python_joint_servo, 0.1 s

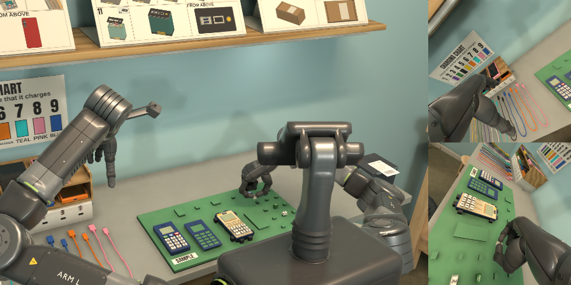R joints 71 49 -51 80 94 -81 -44, 548 -270 49, -1 -5 -100, 36 93 -5, 0, tips 17 36 106, 19 56 108, 7 43 68, -10 41 60, -21 41 54. L joints 114 49 -67 106 80 -101 53, 480 215 304, 0 0 -100, -100 0 0, 96, tips 15 12 123, 21 -106 124, 4 -106 125, -13 -107 122, -28 -104 102. Torso joints 233. Base. Camera -423 478 864, 76 -46 -46, -49 -87 6
right.servo_j([1.233, 0.855, -0.892, 1.404, 1.640, -1.417, -0.775])
right.gripper.move(0.000)
right.move_thumb(0.017, 0.036, 0.106)
right.move_index(0.019, 0.056, 0.108)
right.move_middle(0.007, 0.043, 0.068)
right.move_ring(-0.010, 0.041, 0.060)
right.move_little(-0.021, 0.041, 0.054)
left.servo_j([1.988, 0.854, -1.173, 1.847, 1.403, -1.768, 0.933])
left.gripper.move(0.096)
left.move_thumb(0.015, 0.012, 0.123)
left.move_index(0.021, -0.106, 0.124)
left.move_middle(0.004, -0.106, 0.125)
left.move_ring(-0.013, -0.107, 0.122)
left.move_little(-0.028, -0.104, 0.102)
torso.move(0.233)
base.move(0.000, 0.000, 0.000)

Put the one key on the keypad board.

right.servo_j([1.220, 0.902, -0.947, 1.700, 1.392, -1.313, -0.156])
right.move_thumb(0.018, 0.038, 0.105)
right.move_index(0.018, 0.054, 0.107)
left.servo_j([1.987, 0.854, -1.174, 1.845, 1.401, -1.766, 0.932])
